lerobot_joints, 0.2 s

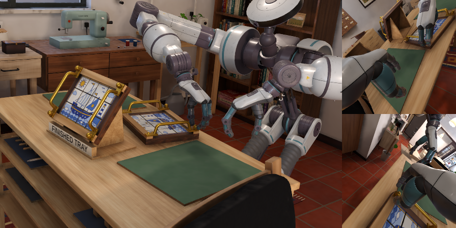R joints -31 138 64 118 110 -33 -21, 632 15 67, 8 6 -99, 9 99 7, 33, tips 21 31 153, 30 85 154, 6 84 155. L joints 145 71 -103 118 96 -54 3, 679 257 121, 0 0 -100, -71 70 0, 66, tips 21 -15 153, 30 -101 155, 5 -101 154. Torso joints 283. Base. Camera 1997 1104 693, -70 -63 -32, -69 72 8
{"right_j1.pos": -31.2, "right_j2.pos": 138.3, "right_j3.pos": 64.1, "right_j4.pos": 118.3, "right_j5.pos": 110.3, "right_j6.pos": -32.8, "right_j7.pos": -21.3, "right_grip.pos": 28, "right_thumb_x.pos": 21.2, "right_thumb_y.pos": 31.0, "right_thumb_z.pos": 153.1, "right_index_x.pos": 30.2, "right_index_y.pos": 84.8, "right_index_z.pos": 154.3, "right_middle_x.pos": 6.1, "right_middle_y.pos": 84.3, "right_middle_z.pos": 154.8, "left_j1.pos": 145.3, "left_j2.pos": 70.6, "left_j3.pos": -103.1, "left_j4.pos": 118.0, "left_j5.pos": 96.1, "left_j6.pos": -54.4, "left_j7.pos": 3.0, "left_grip.pos": 55, "left_thumb_x.pos": 21.0, "left_thumb_y.pos": -14.8, "left_thumb_z.pos": 153.1, "left_index_x.pos": 30.2, "left_index_y.pos": -101.3, "left_index_z.pos": 154.8, "left_middle_x.pos": 5.5, "left_middle_y.pos": -100.7, "left_middle_z.pos": 154.4, "t1.pos": 283.2, "forward.pos": 0.0, "left.pos": 0.0, "turn_left.pos": 0.0}

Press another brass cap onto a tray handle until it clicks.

{"right_j1.pos": -30.9, "right_j2.pos": 138.2, "right_j3.pos": 64.4, "right_j4.pos": 118.3, "right_j5.pos": 110.8, "right_j6.pos": -33.2, "right_j7.pos": -21.3, "right_grip.pos": 28, "right_thumb_x.pos": 21.0, "right_thumb_y.pos": 31.2, "right_thumb_z.pos": 153.1, "right_index_x.pos": 30.2, "right_index_y.pos": 84.1, "right_index_z.pos": 154.3, "right_middle_x.pos": 6.1, "right_middle_y.pos": 84.4, "right_middle_z.pos": 154.8, "left_j1.pos": 145.3, "left_j2.pos": 70.6, "left_j3.pos": -103.1, "left_j4.pos": 118.1, "left_j5.pos": 96.1, "left_j6.pos": -54.4, "left_j7.pos": 3.0, "left_grip.pos": 55, "left_thumb_x.pos": 20.9, "left_thumb_y.pos": -14.9, "left_thumb_z.pos": 153.2, "left_index_x.pos": 30.2, "left_index_y.pos": -101.5, "left_index_z.pos": 154.8, "left_middle_x.pos": 5.5, "left_middle_y.pos": -100.0, "left_middle_z.pos": 154.4, "t1.pos": 283.2, "forward.pos": -0.1, "left.pos": 0.0, "turn_left.pos": 0.0}
